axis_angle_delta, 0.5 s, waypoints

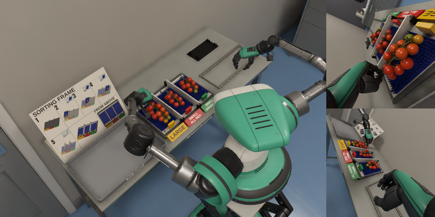R 383 -452 1040, 14 10 -99, 81 57 17, 26, tips 15 26 124, 21 68 125, 4 67 125, -13 68 121, -27 70 109. L 650 19 933, 44 -1 -90, 2 100 0, 0, tips 21 -65 113, 23 -77 128, 7 -44 74, -10 -40 66, -21 -39 59. Base. Camera -223 637 2189, 48 -41 -78, -70 -71 -5

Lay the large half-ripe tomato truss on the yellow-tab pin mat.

right position: 0.0 0.0 0.0; gripper: 2.6; thumb: 0.0 0.0 0.0; index: 0.0 -0.1 -0.1; middle: 0.0 0.0 0.0; ring: 0.0 0.1 0.0; little: 0.0 0.1 0.0
left position: 0.1 0.0 -0.8; rotation: 0.04 1.00 0.00 5.4; thumb: 0.0 -0.3 -0.2; index: 0.0 0.4 0.0; middle: 0.0 0.0 0.0; ring: 0.0 -0.1 -0.1; little: 0.0 0.0 0.0
base: 0.0 0.0 0.0
